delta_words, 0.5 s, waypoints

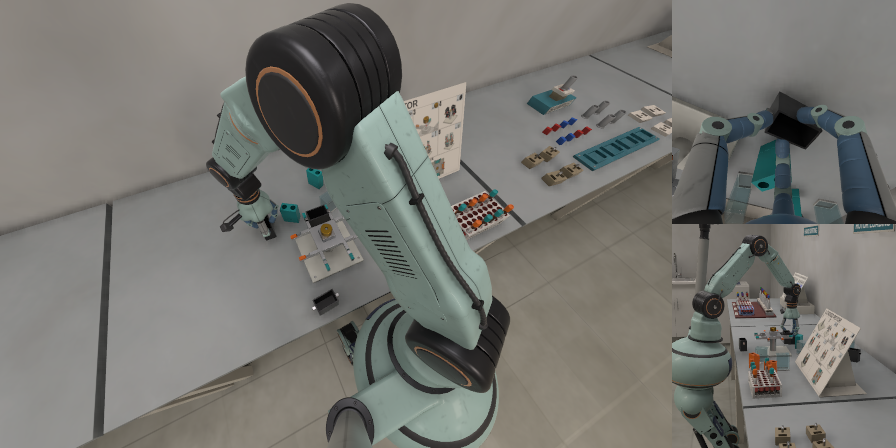R -218 602 339, 0 100 0, -40 0 92, 33, tips 0 -23 144, 24 12 146, -22 11 146. Base. Camera 665, 0 87 50, 100 0 0

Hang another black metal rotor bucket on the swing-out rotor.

R right 26 up 81 near 19 tipaway 0 close 15t500510496i480491491m519493491 B500500500
